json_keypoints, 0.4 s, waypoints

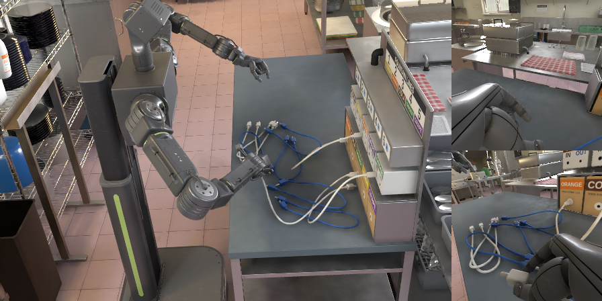R 382 -38 82, -44 60 -66, 83 56 -5, 4, tips 12 28 104, 13 52 105, 5 38 53, -8 35 47, -18 35 43. L 446 355 228, 42 -50 -76, -77 -64 0, 17, tips 13 -19 104, 13 -60 105, 5 -37 62, -8 -34 56, -18 -33 50. Base. Camera 410 -1585 1178, -6 83 -55, 100 2 -9
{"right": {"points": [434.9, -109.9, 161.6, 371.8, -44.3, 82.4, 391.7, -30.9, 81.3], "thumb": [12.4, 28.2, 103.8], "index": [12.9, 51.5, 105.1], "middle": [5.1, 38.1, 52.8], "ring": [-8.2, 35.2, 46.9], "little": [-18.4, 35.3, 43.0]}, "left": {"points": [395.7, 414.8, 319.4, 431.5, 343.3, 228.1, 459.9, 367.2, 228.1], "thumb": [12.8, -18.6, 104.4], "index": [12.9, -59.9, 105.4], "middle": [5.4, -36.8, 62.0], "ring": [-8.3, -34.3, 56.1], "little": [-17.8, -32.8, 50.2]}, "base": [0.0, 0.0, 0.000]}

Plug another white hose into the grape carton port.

{"right": {"points": [431.6, -173.9, 177.8, 384.1, -92.8, 102.6, 403.0, -86.9, 99.7], "thumb": [16.7, 54.1, 91.8], "index": [17.9, 26.1, 92.8], "middle": [5.1, 38.1, 52.7], "ring": [-8.3, 35.3, 46.6], "little": [-18.1, 35.4, 43.1]}, "left": {"points": [395.5, 414.5, 319.6, 431.4, 343.1, 228.1, 459.8, 367.0, 228.2], "thumb": [12.7, -18.8, 104.3], "index": [12.7, -59.0, 105.4], "middle": [5.3, -36.9, 61.9], "ring": [-8.3, -34.2, 56.2], "little": [-17.7, -32.8, 51.0]}, "base": [0.0, 0.1, 0.000]}
